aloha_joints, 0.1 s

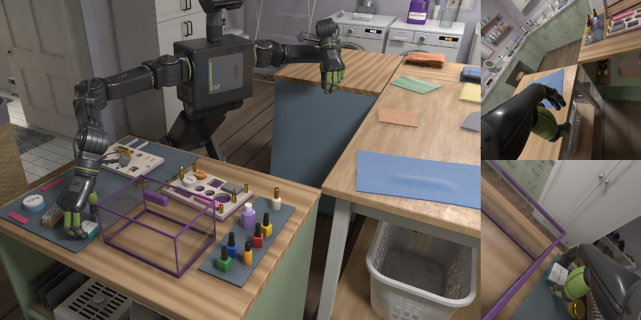R joints 85 79 -89 67 63 -60 50, 474 -687 34, 0 0 -100, 59 -81 0, 35, tips 15 22 124, 24 72 125, 6 72 125, -10 42 56, -22 42 51. L joints 76 69 -42 125 88 -89 29, 400 249 204, 1 0 -100, -91 42 -1, 32, tips 15 -23 124, 24 -70 125, 7 -70 125, -10 -41 66, -21 -39 60. Torso joints 359. Base. Camera 1352 -825 698, -70 50 -50, 58 82 1
[1.327, 1.203, -0.728, 2.187, 1.531, -1.554, 0.501, 0.33, 0.015, -0.023, 0.124, 0.024, -0.070, 0.125, 0.007, -0.070, 0.125, -0.010, -0.041, 0.066, -0.021, -0.039, 0.060, 1.484, 1.383, -1.555, 1.164, 1.104, -1.041, 0.874, 0.36, 0.015, 0.022, 0.124, 0.024, 0.072, 0.125, 0.006, 0.072, 0.125, -0.010, 0.042, 0.056, -0.022, 0.042, 0.051, 0.359, 0.000, 0.000, 0.000]

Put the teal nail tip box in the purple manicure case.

[1.327, 1.203, -0.728, 2.187, 1.531, -1.554, 0.501, 0.34, 0.015, -0.023, 0.124, 0.024, -0.070, 0.125, 0.007, -0.070, 0.125, -0.010, -0.041, 0.066, -0.021, -0.039, 0.060, 1.487, 1.383, -1.553, 1.165, 1.104, -1.045, 0.872, 0.21, 0.016, 0.041, 0.120, 0.023, 0.062, 0.123, 0.006, 0.063, 0.123, -0.011, 0.042, 0.056, -0.021, 0.042, 0.051, 0.359, 0.000, 0.000, 0.000]
